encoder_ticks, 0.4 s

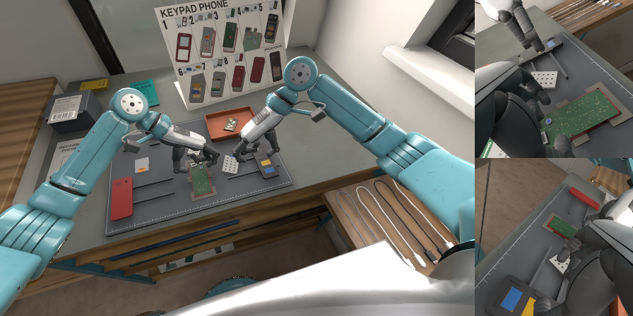R joints 50 37 -39 99 91 -92 -40, 418 -153 50, -23 0 -97, -1 100 0, 35, tips 15 12 110, 15 81 111, 6 44 74. L joints 56 11 -46 76 80 -90 -35, 444 2 22, -35 -1 -94, -1 100 0, 30, tips 16 -16 107, 16 -78 108, 6 -44 75. Torso joints 294. Base. Camera 143 -20 479, 56 -16 -81, -28 -96 0
2618,2468,1602,3172,3078,999,1590,35,15,12,110,15,81,111,6,44,74,2689,2169,1524,2910,2953,1024,1645,30,16,-16,107,16,-78,108,6,-44,75,294,0,0,2048

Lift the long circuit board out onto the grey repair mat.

2648,2430,1588,3104,3111,957,1614,35,15,12,110,16,81,112,6,44,74,2689,2169,1524,2910,2953,1024,1645,30,16,-16,107,16,-78,108,6,-44,75,294,0,0,2048
